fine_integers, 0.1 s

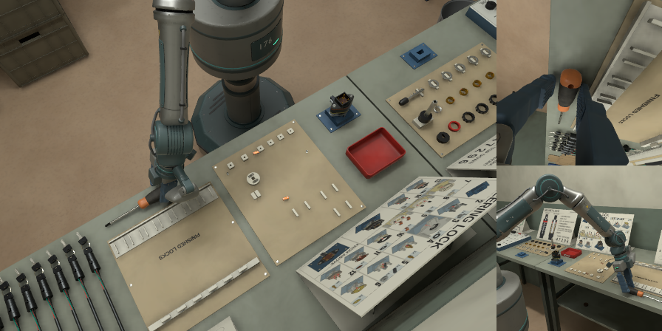R 344 -604 21, -9 -33 -94, 97 -25 0, 40. Camera 792 -682 964, -33 28 -90, 72 69 -5
34446,-60396,2051,22981,17760,-4056,4000

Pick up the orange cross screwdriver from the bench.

34458,-60317,1599,22962,17736,-4057,4000
